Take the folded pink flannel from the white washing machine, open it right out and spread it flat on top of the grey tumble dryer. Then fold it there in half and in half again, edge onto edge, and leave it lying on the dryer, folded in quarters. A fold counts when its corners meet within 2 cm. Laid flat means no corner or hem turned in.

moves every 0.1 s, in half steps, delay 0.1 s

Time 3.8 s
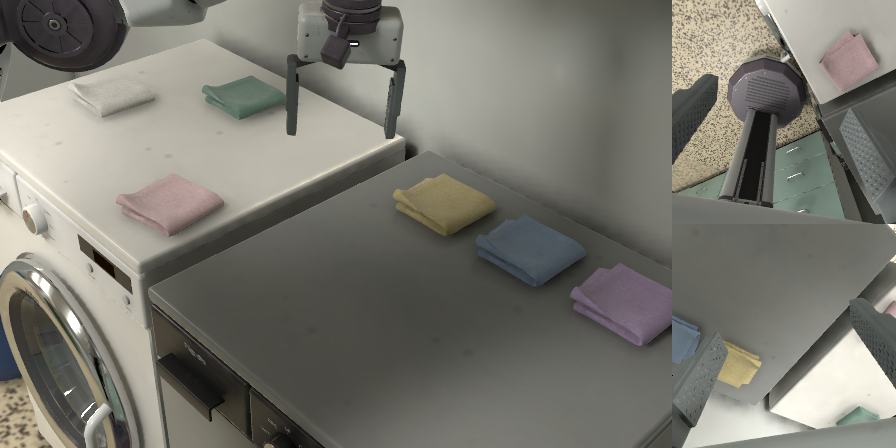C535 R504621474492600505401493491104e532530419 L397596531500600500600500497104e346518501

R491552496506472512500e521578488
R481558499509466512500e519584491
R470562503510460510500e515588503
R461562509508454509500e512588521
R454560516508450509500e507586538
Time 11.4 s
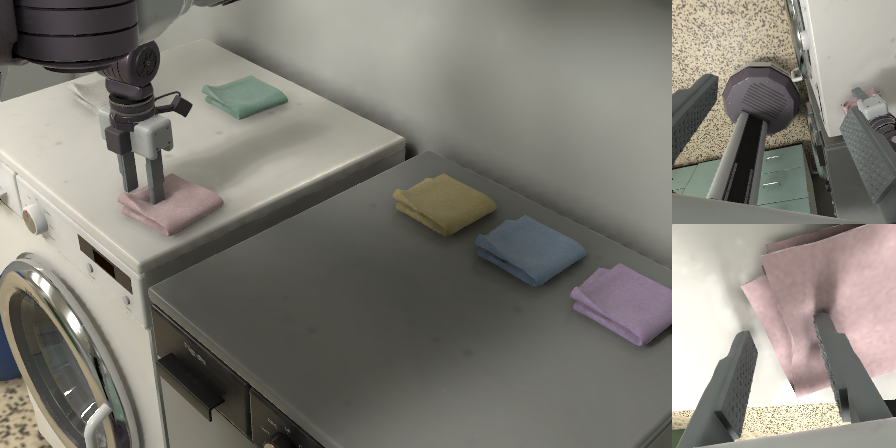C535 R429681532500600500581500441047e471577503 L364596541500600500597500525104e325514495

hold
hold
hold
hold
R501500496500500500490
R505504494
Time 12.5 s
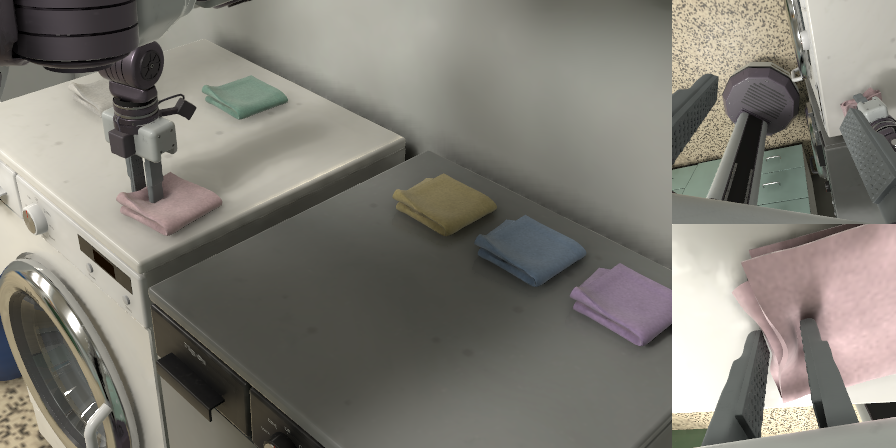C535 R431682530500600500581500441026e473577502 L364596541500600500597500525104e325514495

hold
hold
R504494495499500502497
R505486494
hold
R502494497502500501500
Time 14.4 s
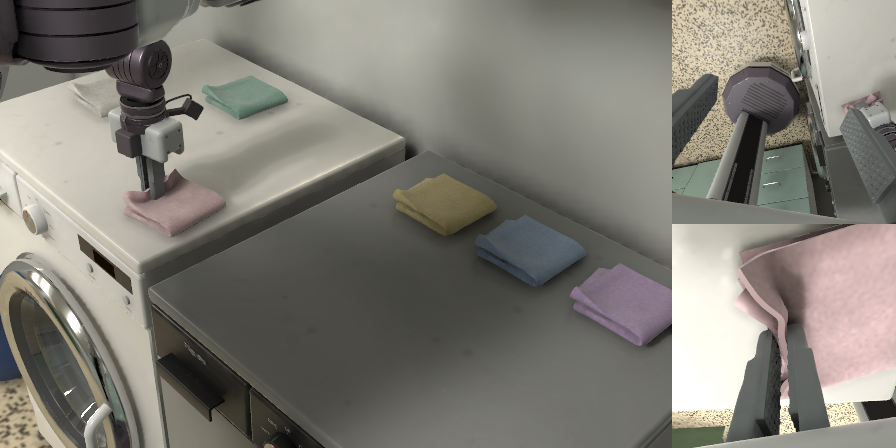C535 R434680528500600500581500441007e477576501 L364596541500600500597500525104e325514495

R509450492
R510452490
R505468494
R502486494
R500496497
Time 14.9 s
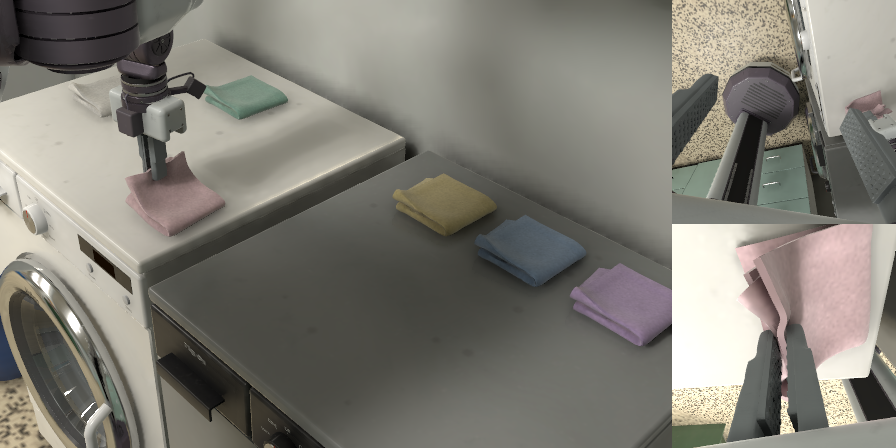C535 R435671527500600500580500441007e481570500 L365596541500600500597500525104e325514495

hold
hold
hold
R511464488
R523430479
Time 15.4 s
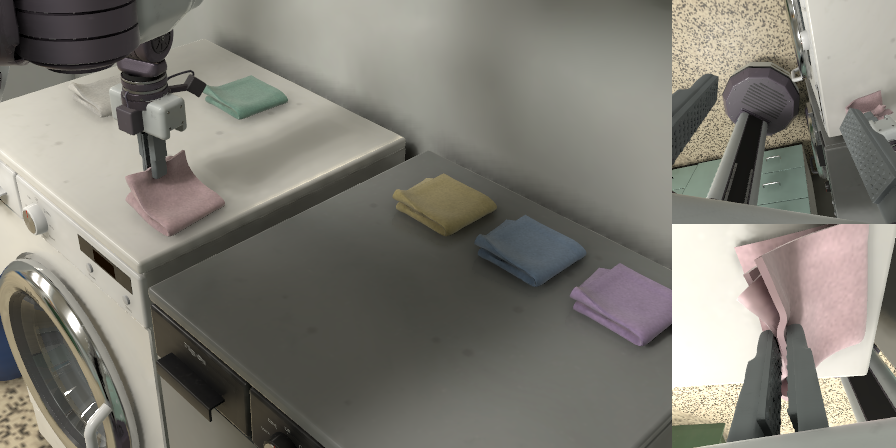C535 R435670527500600500581500441007e482569500 L364596541500600500597500525104e325514495

R532408477e540426487
R536410475500502500500e536412485
R546408474e537406477
R553412475498504499500e547420467
R563416475498504499500e550432460
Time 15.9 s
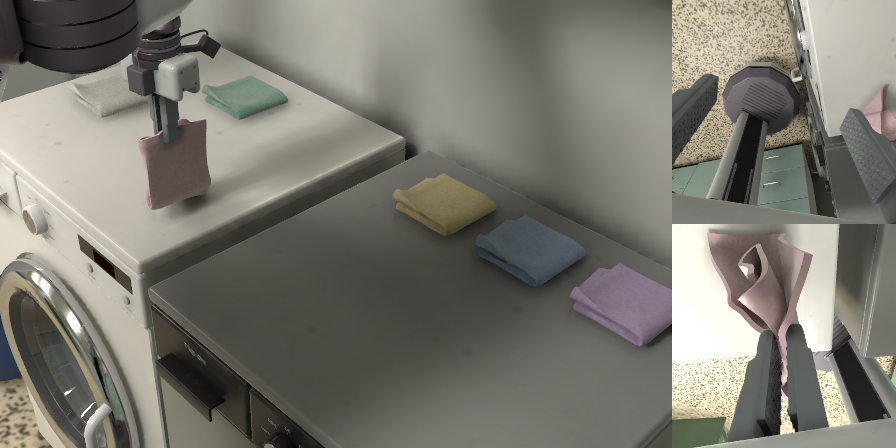C535 R445649521500600500580500440007e493549494 L364596541500600500597500525104e325514495

R569420474498506499500e550428452
R576430471500506500500e556440444
R584442467500508500500
R592464463498508499500
R597484463
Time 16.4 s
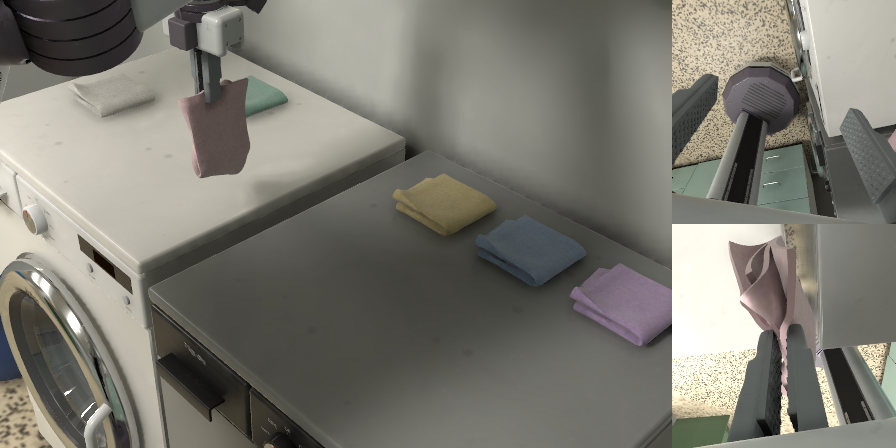C535 R463632515500600501577501436007e509537479 L365596541500600500597500525104e325514495

R601498465498504499500
R599506464
R589518461502502501500
R578532458503502502500e552532429
R563550455504502505500
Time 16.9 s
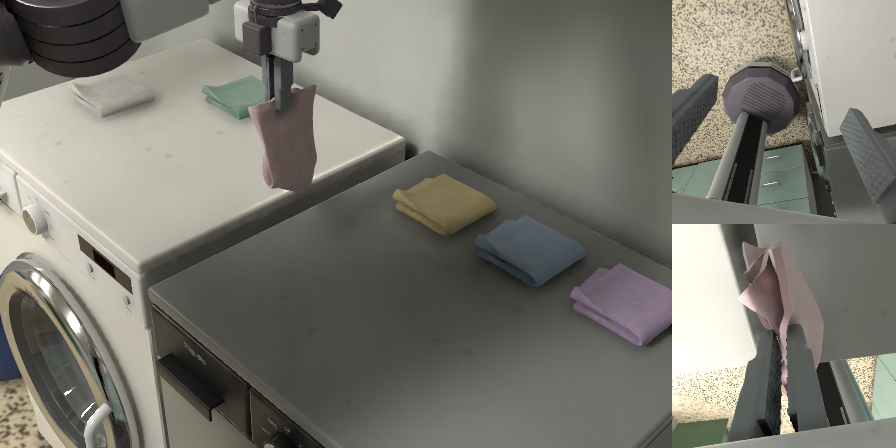C535 R487634506499600501575501434007e525543460 L365596541500600500597500525104e325514495

R553558455507500508500
R550564452508500509500
R548564451510500510500
R547566453512500511500
R547566453513500512500
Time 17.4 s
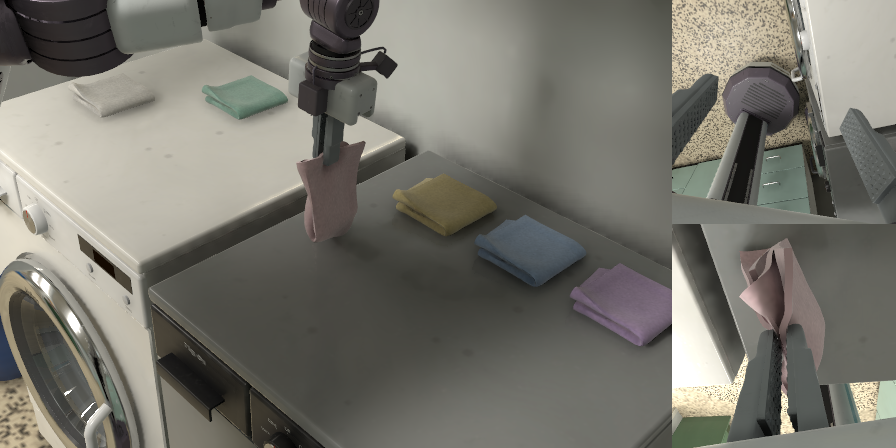C535 R501649495491599507574511434007e534556439 L365596541500600500597500525104e325514496

R547566453515500513500
R547564453514502515500
R548562456514502515500
R545562456514500515500
R543560459515500513500
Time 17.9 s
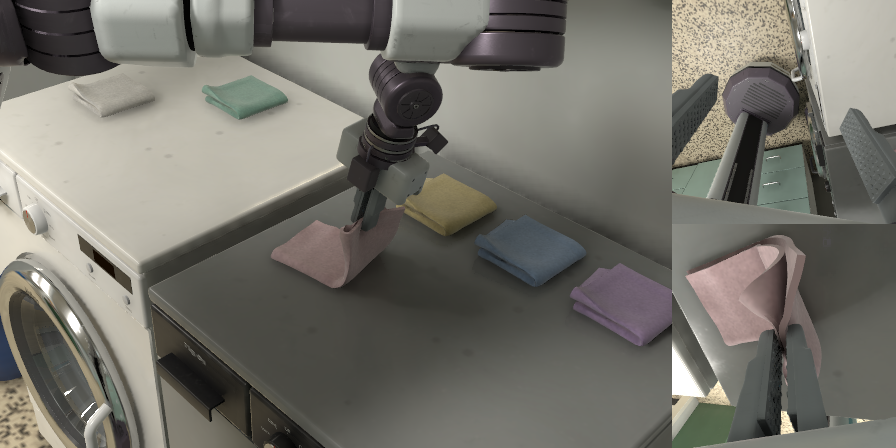C535 R513666484479596518572527436007e537564419 L365596541500600500597500525104e325514496

R541556461515500513500e501504476
R537546463513500512500e500496493 Le506500502
R535542466512500511500
R529538471508500509500
R524530478
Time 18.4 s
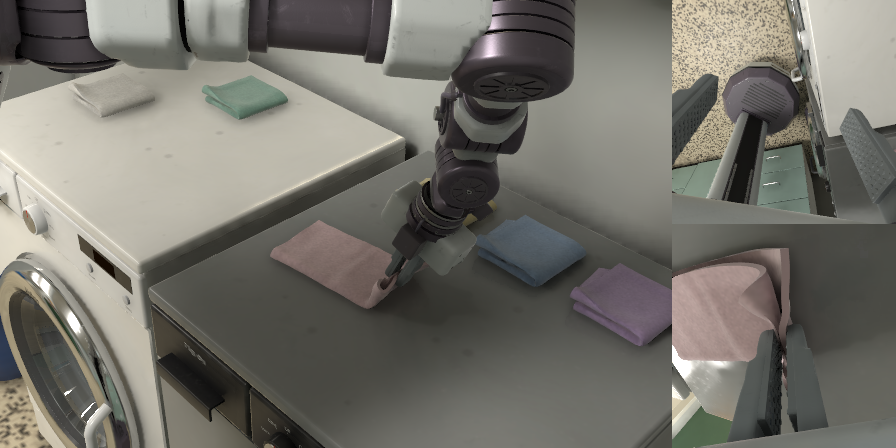C535 R523678476470592527569540439007e537564416 L365596541500600500597500525104e325514496

R515516483503500502500
R504506491
hold
hold
hold
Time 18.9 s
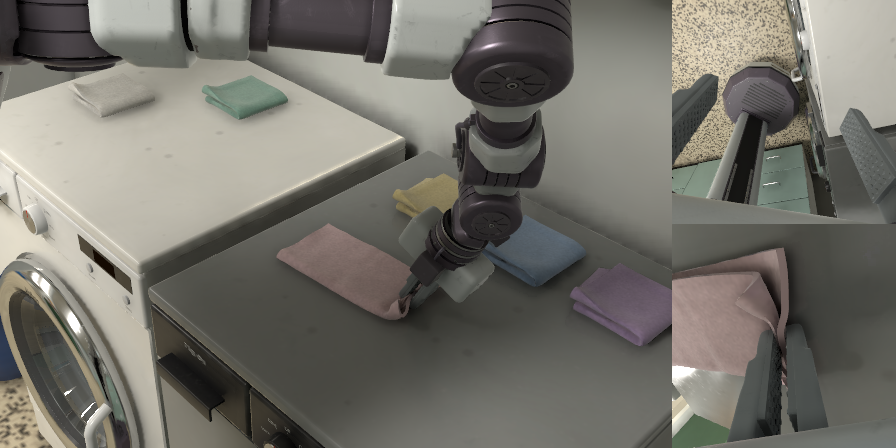C535 R526683473467590529567544441007e537565417 L365596541500600500597500525104e325513496

hold
hold
R497498500
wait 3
R493492502500500500512
R492488504500500500525
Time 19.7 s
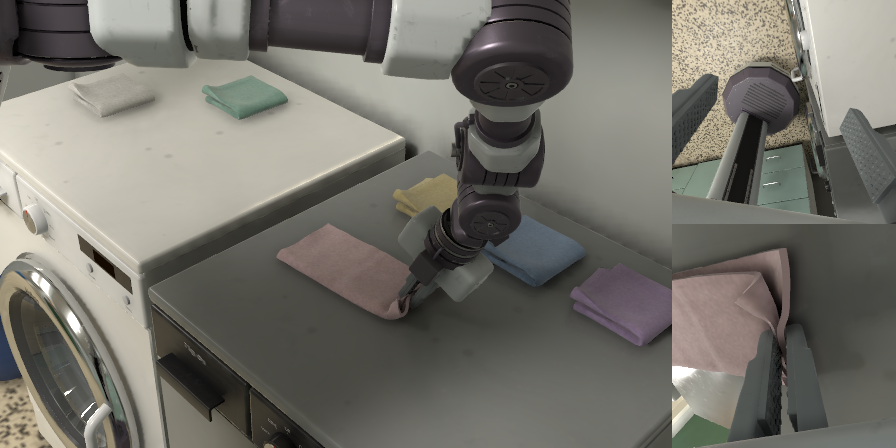C535 R526683473467590529567544440008e537565417 L365596541500600500597500525104e325513496

R493482502
R500476497500500500524
R513462485
R524448478497502498508
R523436489485506484500
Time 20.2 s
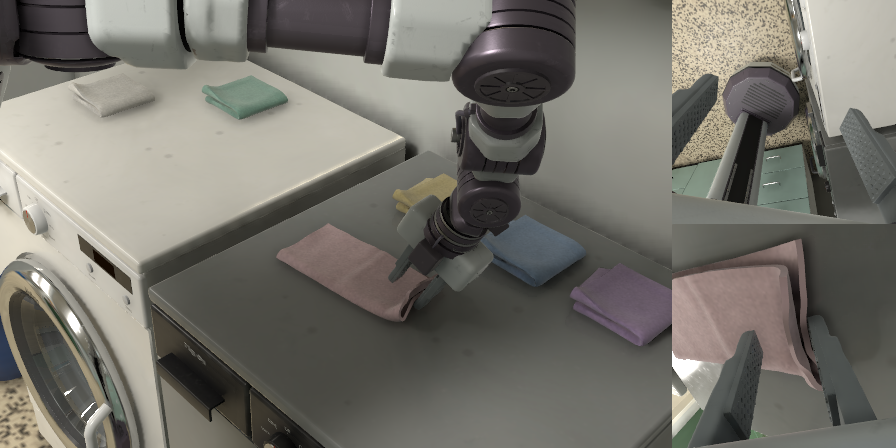C535 R527677472468590529567543440041e537562410 L365596541500600500597500525104e325513496

R512438511470512470500
R496460532468538476500
R482490544474566488500
R476508547481584499500
R474512545484588498500
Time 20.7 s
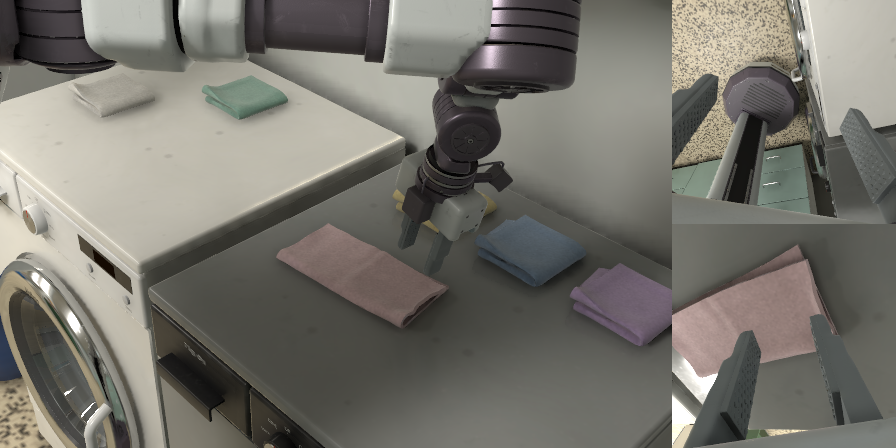C535 R529667476486598516554521418041e537562414 L364596541500600500597500525104e325514496

R473510543486588499500
R471510543486588499500
R471508546484590498500
R471510546484590498500
R473510547484588498500
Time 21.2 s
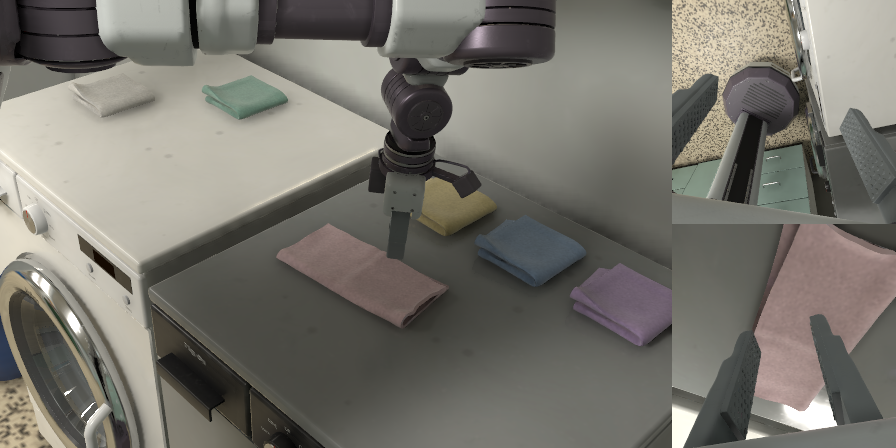C535 R522670488496600509482508402041e536564432 L365596541500600500597500525104e325513496

R473510543486584499500
R481504526491556498500
hold
R498498496
hold
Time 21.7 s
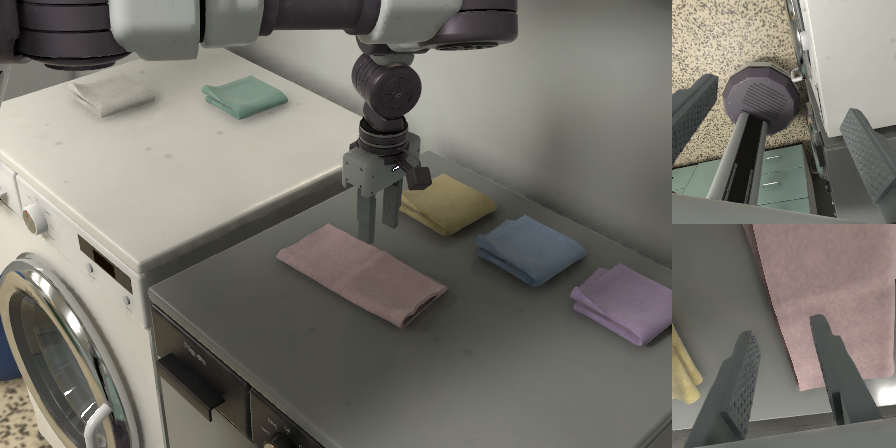C535 R518673497500600500433500426041e532568447 L365596541500600500597500525104e325513495

hold
R508528493500498500500
R515556486500496500500
R513556485
R506532492
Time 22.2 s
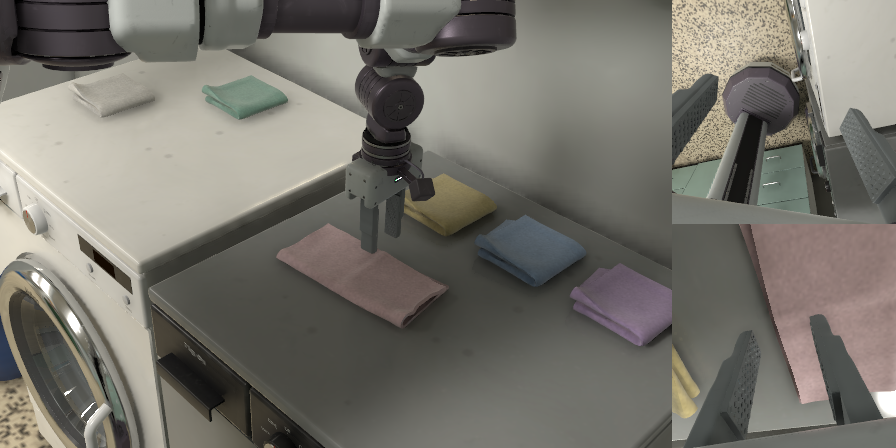C535 R520680495500600500434500425041e531571448 L365596541500600500597500525104e325513495

R498510499
hold
hold
hold
hold
